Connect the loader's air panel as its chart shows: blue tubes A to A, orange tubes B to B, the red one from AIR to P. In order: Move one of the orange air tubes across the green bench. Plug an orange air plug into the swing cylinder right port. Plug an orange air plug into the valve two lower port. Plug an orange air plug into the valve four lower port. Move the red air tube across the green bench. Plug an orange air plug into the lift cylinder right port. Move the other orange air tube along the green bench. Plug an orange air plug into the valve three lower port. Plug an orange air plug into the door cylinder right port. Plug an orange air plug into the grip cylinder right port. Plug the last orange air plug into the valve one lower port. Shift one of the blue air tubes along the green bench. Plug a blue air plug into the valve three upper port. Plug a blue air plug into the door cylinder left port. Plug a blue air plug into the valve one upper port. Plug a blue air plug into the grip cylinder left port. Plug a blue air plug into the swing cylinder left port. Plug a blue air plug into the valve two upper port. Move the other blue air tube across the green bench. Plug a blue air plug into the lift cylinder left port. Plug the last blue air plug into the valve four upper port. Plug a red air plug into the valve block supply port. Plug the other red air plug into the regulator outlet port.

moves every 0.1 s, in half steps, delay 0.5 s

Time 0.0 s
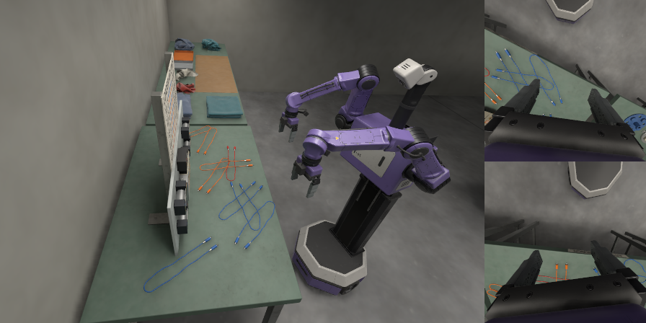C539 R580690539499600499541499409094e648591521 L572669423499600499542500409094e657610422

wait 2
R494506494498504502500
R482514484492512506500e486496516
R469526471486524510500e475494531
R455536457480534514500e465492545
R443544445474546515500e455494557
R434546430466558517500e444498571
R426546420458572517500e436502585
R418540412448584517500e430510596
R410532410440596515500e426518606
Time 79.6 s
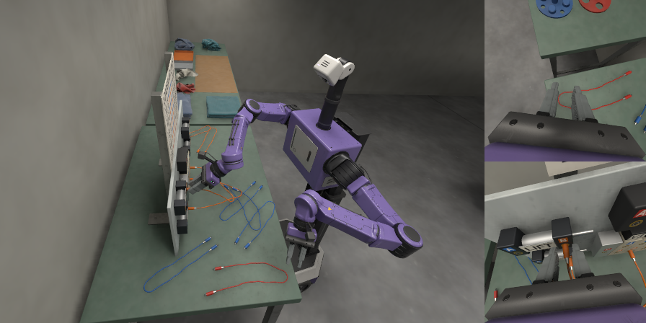C539 R461682426427567491488500599028e521637512 L562697357486586450404500527028e648669365

R522494572500502494500
R507510603502502490500
R493524636503502488500
R484534656502502486500
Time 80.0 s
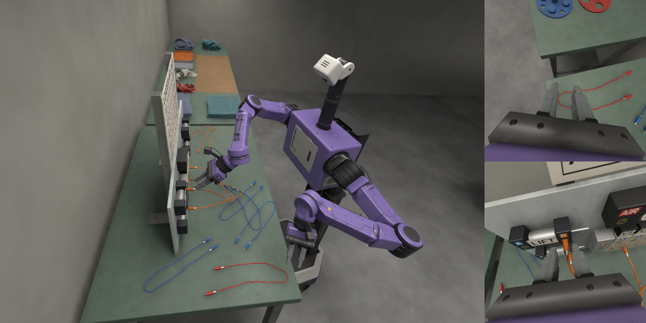C539 R468676428427567491488500599028e522631515 L562697357486586450404500527028e648669365

R482538666502504486500
R481540670502504484500
R484542669502504484500
R485544670502502484500
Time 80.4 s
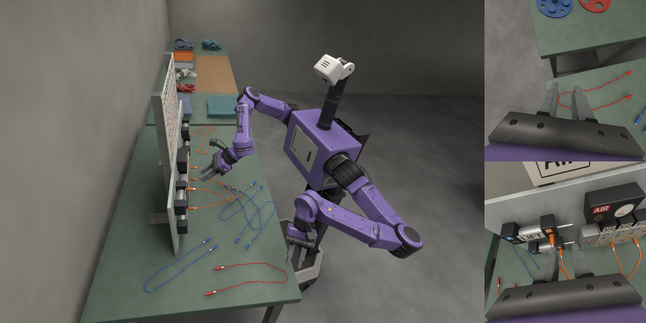C539 R471676442429570491488501599028e518627529 L562697357486586450404500527028e648669365

R486540668502502484500
R485536670504502484500
R485536670504504484500
R483538669504504484500
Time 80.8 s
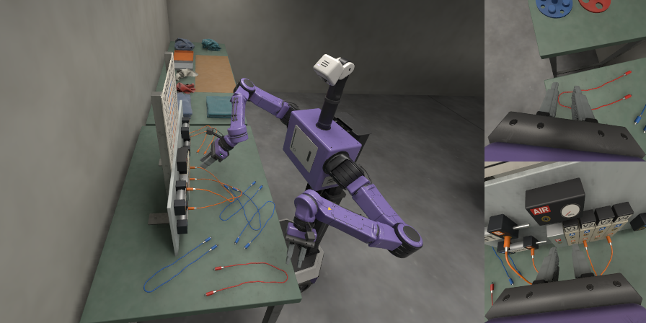C539 R468682469435576493490501599028e514629555 L562697357486586450404500527028e648669365

R483538671502504484500
R483538671502502486500
R484540673502502486500
R486542672502502486500
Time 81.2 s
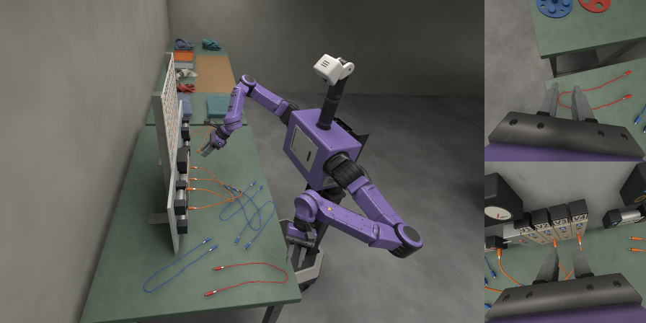C539 R466688496441581494491501600028e519634580 L562697357486586450404500527028e648669365

R486540672502502484500
R486538672502504484500
R486540672502504484500
R485540671502504486500
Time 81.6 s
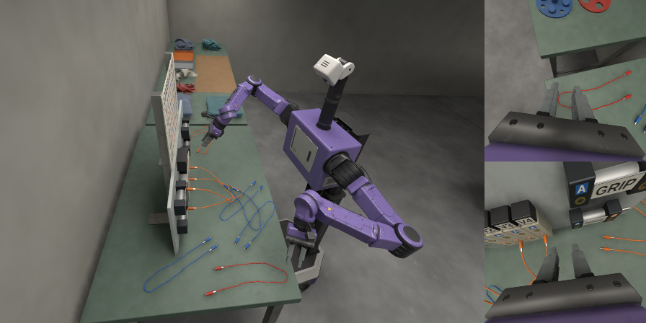C539 R463694524448585495492501600028e532644600 L562697357486586450404500527028e648669365

R485540670502502486500
R485538670504502486500
R485538670504502484500
R485536670502502484500
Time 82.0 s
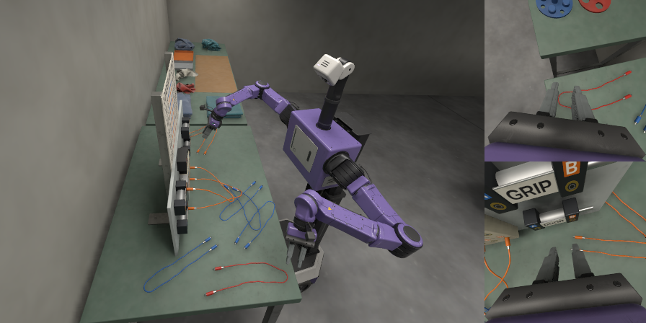C539 R461700552455589496493501600028e546656612 L562697357486586450404500527028e648669365

R484536667502504486500
R485536665502504486500
R485536654503502488500
R488536642503502488500
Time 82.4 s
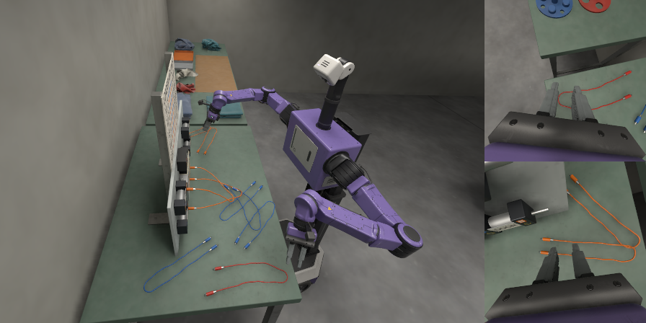C539 R459706579463593497494501600028e556664617 L562697357486586450404500527028e648669365

R489544624502502490500
R492552607502502490500
R495556580
R497552553
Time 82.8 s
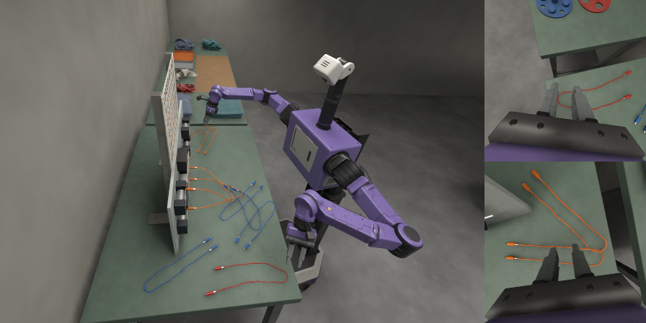C539 R456712605471596498496501600028e557665617 L562697357486586450404500527028e648669365

R499536528
hold
hold
hold
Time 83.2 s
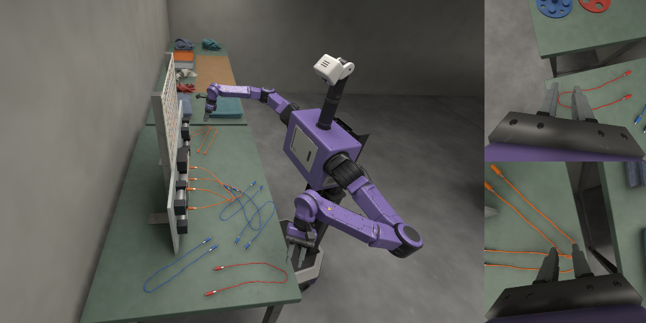C539 R455720623476597498496501600028e554663616 L562697357486586450404500527028e648669365

hold
R500506500500494500496
R500514500500486500500
R501526498500476500500
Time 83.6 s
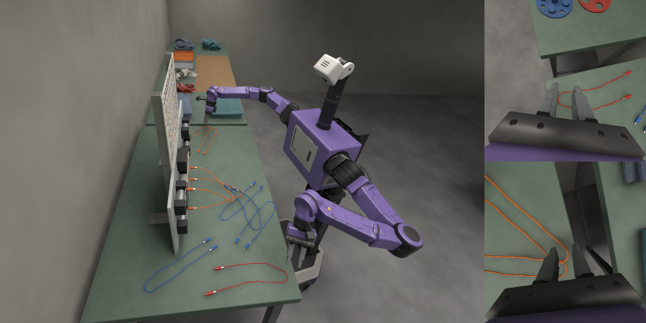C539 R455725627476597499497500600028e553662615 L562697357486586450404500527028e648669365

R503536497500468500500
R503540497500464500500
R503542497500466500500
R503538497500474500500
R503534499
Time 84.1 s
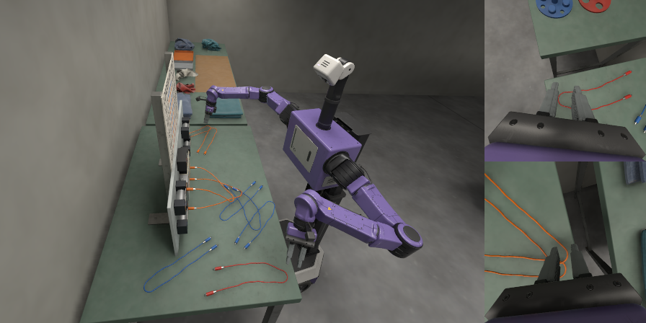C539 R455726627476597498492500600024e552662615 L562697357486586450404500527028e648669365

R500522500
R500512500500498500476
hold
hold
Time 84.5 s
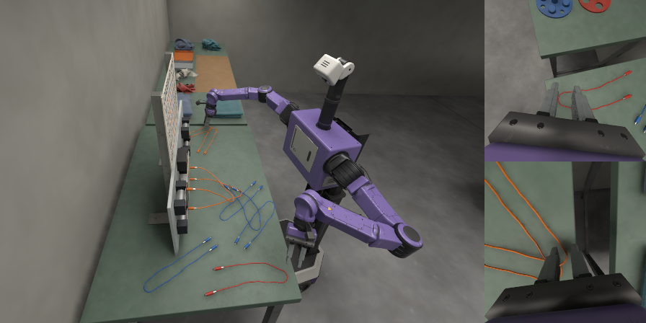C539 R455733626478597494473500596024e550661614 L562697357486586450404500527028e648669365

hold
hold
hold
R501500498
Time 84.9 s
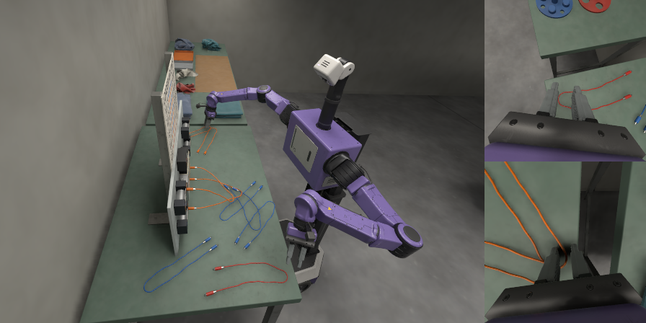C539 R455736626478597493469500595004e549661614 L562697357486586450404500527028e647669365

R498486499
R499464497499500502500
R499438497499498502500
R502424496498496504500
R502416494498496504500
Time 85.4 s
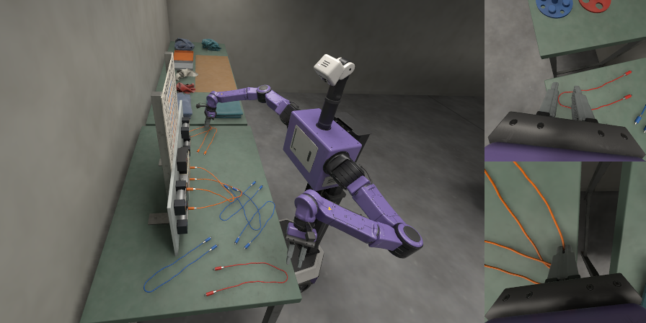C539 R455736626478597493469500595003e549661614 L562697357486586450404500527028e647669365

R505412493498494506500
R506404490498492506500
R509392489497490507500
R511370483495488511500
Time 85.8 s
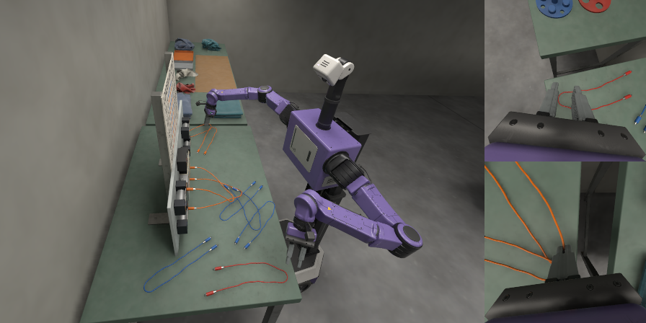C539 R455728625477597492468500595003e552662615 L562697357486586450404500527028e648669365

R512350481495486513500
R511338479494484515500
R510334480492484514500
R511332479492482514500
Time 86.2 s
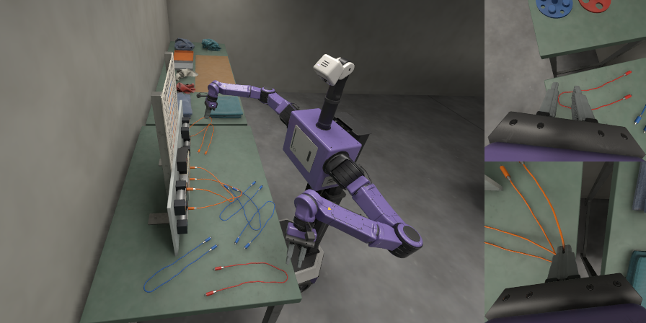C539 R456713624474596490464500593003e556664616 L562697357486586450404500527028e647669365

R513330479492482514500
R511328479492482514500
R509330478490484513500
R512338472491484511500
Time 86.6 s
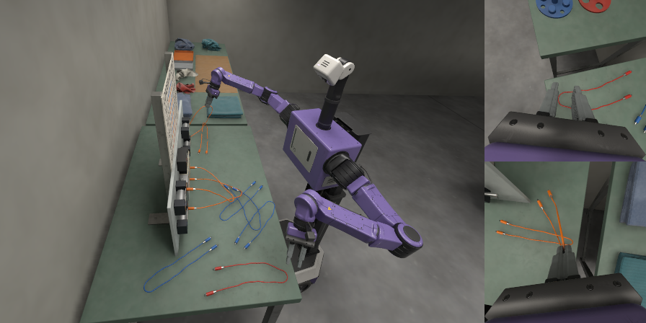C539 R457691621468593485458500591003e557664617 L562697357486586450404500527028e647669365

R516356468494486510500
R515402474
R509448484
R505482493499498502500
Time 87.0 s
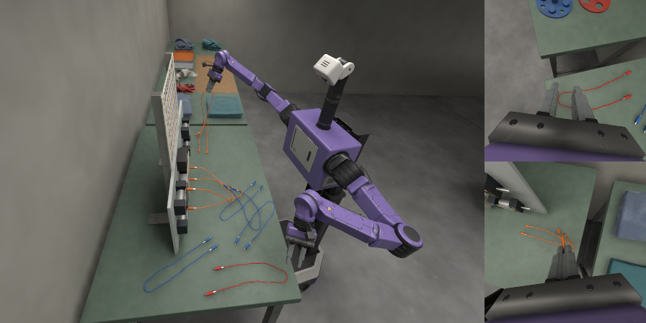C539 R459660618461589476448500586003e552656615 L562697357486586450404500527028e647669365

hold
R500500500
hold
hold
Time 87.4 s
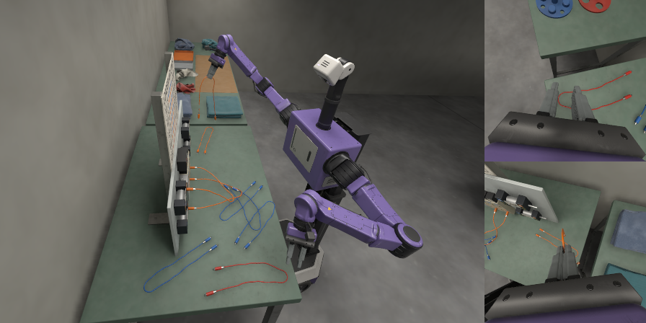C539 R461641613459587472443500582003e548648612 L562697357486586450404500527028e648669365

hold
hold
hold
R518488466501500498500
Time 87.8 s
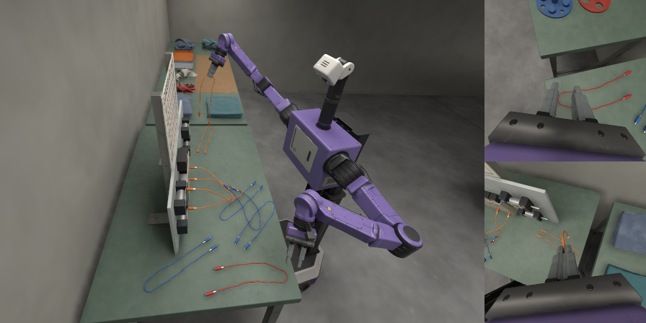C539 R461640613459586471443500582003e548648612 L562697357486586450404500527028e648669365

R539476432
R560478399504500495500
R571490387504502491500
R578506381505502489500
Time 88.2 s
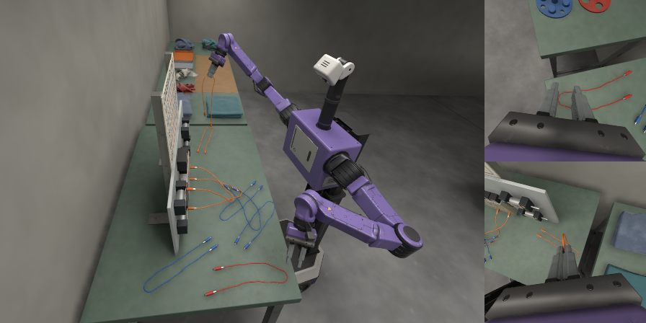C539 R461640613459586471443500582003e548648612 L562697357486586450404500527028e648669365

R581516378505504489500
R581518378507504488500
R583518379507504488500
R585516380505504487500
